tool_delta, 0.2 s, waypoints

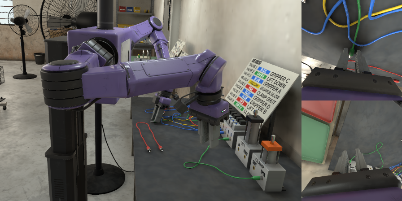R 178 328 708, 15 98 13, -64 0 77, 23. L 53 518 1349, -26 96 -12, 42 0 -91, 23. Base. Camera 541, 2 30 95, 100 -5 0

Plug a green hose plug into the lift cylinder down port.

R500500500 L501500504500500500500 B500500500
